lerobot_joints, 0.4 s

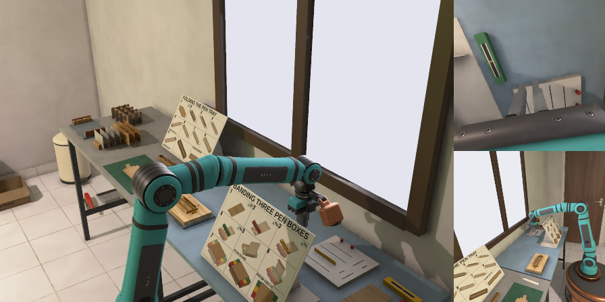R joints -11 8 97 1 75 86, 718 125 99, -1 1 -100, 97 25 0, 13. Base. Camera -23 -1205 1115, 29 85 -43, 94 -34 -2
{"j1.pos": -10.5, "j2.pos": 7.7, "j3.pos": 97.1, "j4.pos": 0.7, "j5.pos": 75.2, "j6.pos": 85.8, "grip.pos": 12, "forward.pos": 0.0, "left.pos": 0.0, "turn_left.pos": 0.0}

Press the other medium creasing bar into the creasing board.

{"j1.pos": -2.8, "j2.pos": 10.2, "j3.pos": 95.6, "j4.pos": 0.2, "j5.pos": 74.2, "j6.pos": 78.2, "grip.pos": 12, "forward.pos": 0.0, "left.pos": 0.0, "turn_left.pos": 0.0}
